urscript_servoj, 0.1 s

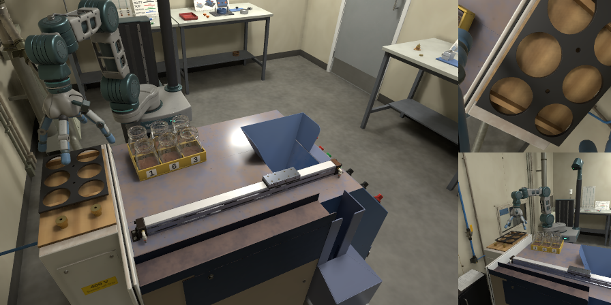R joints 34 -2 -1 100 -8 74 77, 504 -256 183, 12 -2 -99, -18 -98 0, 160, tips 0 -93 158, 124 0 138, 0 93 158, -124 0 138. Torso joints 595. Base. Camera 1316 -132 696, -72 32 -62, 40 92 1
servoj([0.5930, -0.0420, -0.0236, 1.7531, -0.1477, 1.2973, 1.3460])
rq_move(0)
set_thumb([0.000, -0.093, 0.158])
set_index([0.124, 0.000, 0.138])
set_middle([0.000, 0.093, 0.158])
set_ring([-0.124, 0.000, 0.138])
set_torso([0.595])
set_base([0.000, 0.000, 0.0000])

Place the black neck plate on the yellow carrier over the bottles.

servoj([0.6409, -0.0413, 0.0373, 1.7222, -0.2016, 1.2729, 1.2220])
set_ring([-0.123, 0.000, 0.138])
